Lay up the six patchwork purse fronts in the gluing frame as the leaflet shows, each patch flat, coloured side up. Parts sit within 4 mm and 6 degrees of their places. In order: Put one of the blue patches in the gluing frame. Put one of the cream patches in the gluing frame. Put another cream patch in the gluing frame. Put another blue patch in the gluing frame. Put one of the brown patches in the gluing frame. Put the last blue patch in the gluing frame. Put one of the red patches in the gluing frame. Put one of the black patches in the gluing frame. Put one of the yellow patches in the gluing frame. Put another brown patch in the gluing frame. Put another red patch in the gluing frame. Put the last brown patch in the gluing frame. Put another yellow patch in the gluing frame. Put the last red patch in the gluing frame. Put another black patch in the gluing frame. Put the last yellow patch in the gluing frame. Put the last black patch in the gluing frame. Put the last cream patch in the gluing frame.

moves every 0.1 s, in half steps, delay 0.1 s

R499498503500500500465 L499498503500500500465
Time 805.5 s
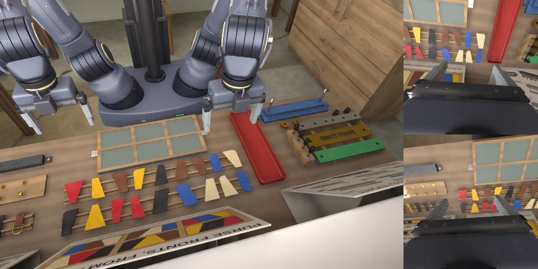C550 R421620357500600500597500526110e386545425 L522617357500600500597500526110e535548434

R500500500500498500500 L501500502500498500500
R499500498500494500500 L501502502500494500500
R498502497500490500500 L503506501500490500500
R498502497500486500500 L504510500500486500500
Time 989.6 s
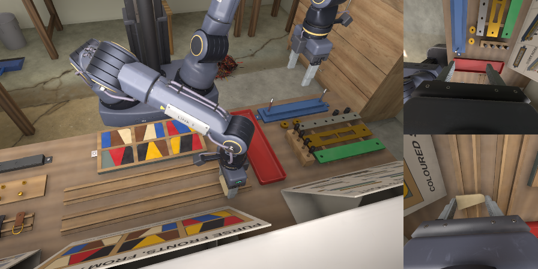C550 R524667344500600500474500597067e455585371 L575614405500600500526500403075e536545472

R488472503
R477480505
R467484507
R456492509
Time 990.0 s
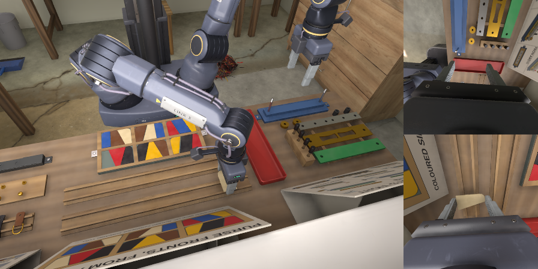C550 R522662344500600500474500597067e452581372 L575614405500600500526500403075e536545472

R445496511
R437498512
R428498518e438468499
R419496521
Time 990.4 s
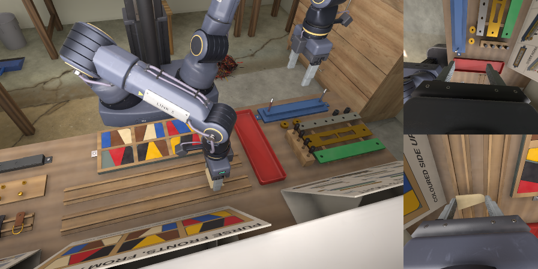C550 R512661346500600500474500597067e443575372 L575614405500600500526500403075e536545472

R411496524
R406496524
R399500524
R401500523
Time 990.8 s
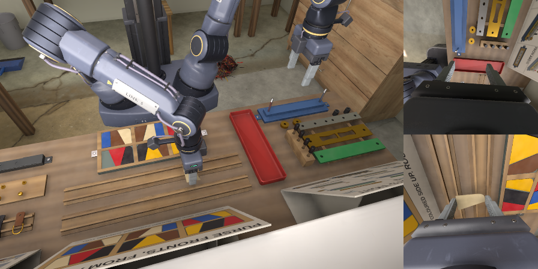C550 R494661351500600500474500597067e428567374 L575614405500600500526500403075e536545472

R398500523
R401498523
R401498523
R398498523
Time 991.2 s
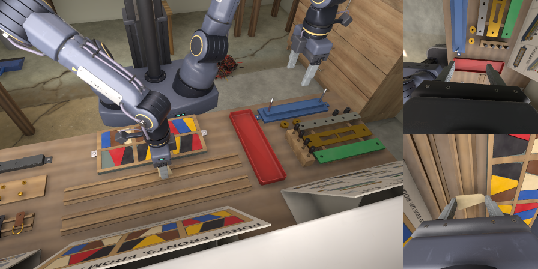C550 R474661355500600500474500597067e413560380 L575614405500600500526500403075e536545472

R398498523
R403498522500502500500
R411498521
R419498518
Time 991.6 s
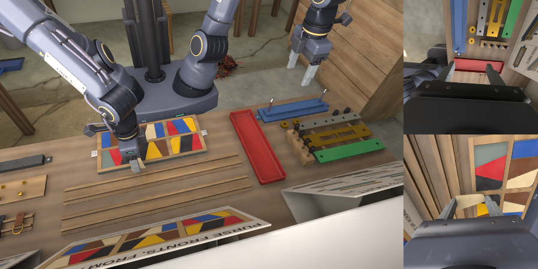C550 R454661360501600500475500597067e399554390 L575614405500600500526500403075e536545472

R427498516
R437500512
R445502511
R455506512
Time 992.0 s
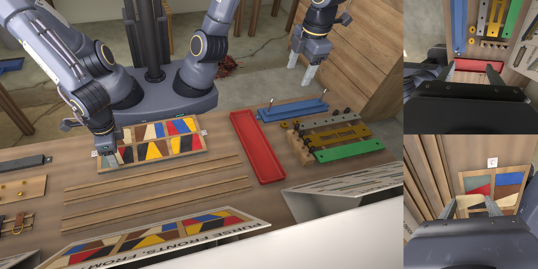C550 R438661363501600500475500597067e391551400 L575614405500600500526500403075e536545472

R466510510
R474516507
R484518505
R493518504
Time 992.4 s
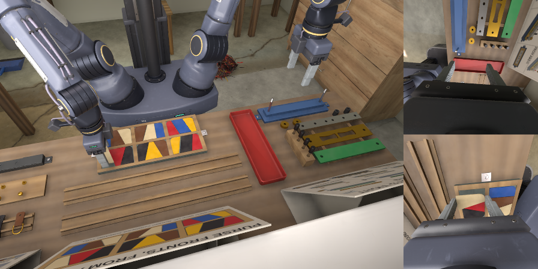C550 R431663365500600500475500597067e389550403 L575614405500600500526500403075e536545472

R499516503
R499516503
R499512503
R499508503
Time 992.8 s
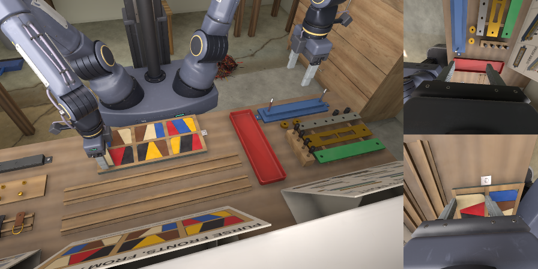C550 R430667365500600500475500597067e389551400 L575614405500600500526500403075e536545472

hold
hold
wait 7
R501500502
hold
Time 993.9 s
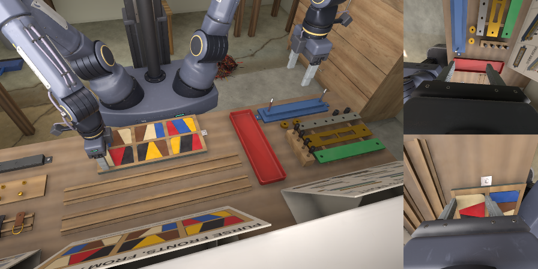C550 R430668366500600500475500597067e389552399 L575614405500600500526500403075e536545472

R501500502
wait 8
R498500501500500500507
hold
hold
